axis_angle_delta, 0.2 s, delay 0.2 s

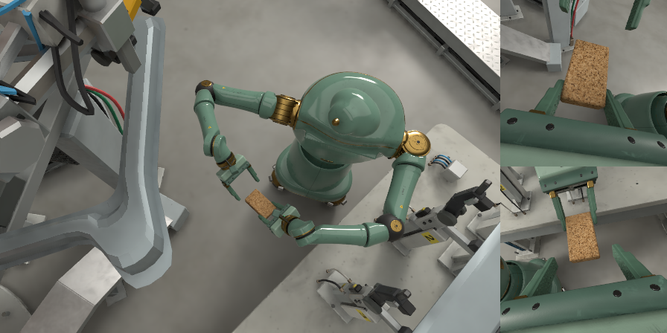R 473 -282 286, 32 66 -68, 90 -43 1, 90. L 518 -182 235, -31 -66 -68, -90 43 0, 61. Camera 797 -168 1411, -34 -11 -93, -32 95 1

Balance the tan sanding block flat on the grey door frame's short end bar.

right position: 0.9 2.4 -2.4; rotation: -0.85 0.52 -0.02 0.7
left position: 0.0 0.0 0.0; gripper: 5.1
